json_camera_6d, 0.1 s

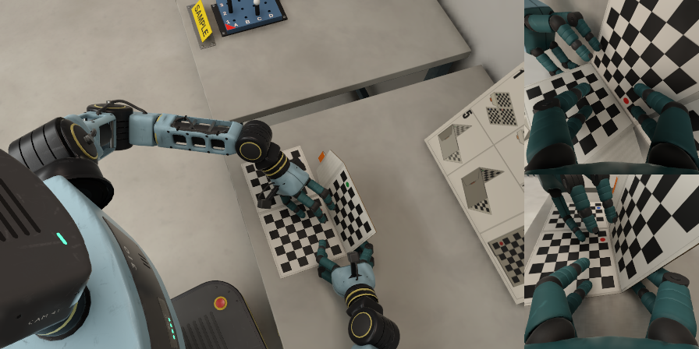R 172 161 918, -11 -52 85, 98 -21 0, 58, tips 19 -37 131, 19 37 132, -19 36 131, -19 -37 131. L 120 79 947, 62 67 41, -51 -5 86, 58, tips 19 37 131, 19 -37 131, -19 -37 131, -19 37 131. Base. Camera 938, -4 -42 -91
{"right": {"position": [0.172, 0.161, 0.918], "rotation": [-0.178, -0.827, -0.533, 0.978, -0.208, -0.004], "gripper": 0.058, "thumb": [0.019, -0.037, 0.131], "index": [0.019, 0.037, 0.132], "middle": [-0.019, 0.036, 0.131], "ring": [-0.019, -0.037, 0.131]}, "left": {"position": [0.120, 0.079, 0.947], "rotation": [-0.596, 0.741, -0.309, -0.511, -0.054, 0.858], "gripper": 0.058, "thumb": [0.019, 0.037, 0.131], "index": [0.019, -0.037, 0.131], "middle": [-0.019, -0.037, 0.131], "ring": [-0.019, 0.037, 0.131]}, "base": [0.000, 0.000, 0.000]}

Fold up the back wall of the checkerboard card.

{"right": {"position": [0.173, 0.164, 0.926], "rotation": [-0.182, -0.831, -0.525, 0.977, -0.213, -0.002], "gripper": 0.056, "thumb": [0.019, -0.037, 0.131], "index": [0.019, 0.035, 0.131], "middle": [-0.019, 0.037, 0.131], "ring": [-0.019, -0.037, 0.131]}, "left": {"position": [0.116, 0.073, 0.941], "rotation": [-0.602, 0.735, -0.313, -0.514, -0.056, 0.856], "gripper": 0.088, "thumb": [0.019, 0.067, 0.127], "index": [0.019, -0.037, 0.131], "middle": [-0.019, -0.037, 0.131], "ring": [-0.019, 0.063, 0.128]}, "base": [0.000, 0.000, 0.000]}
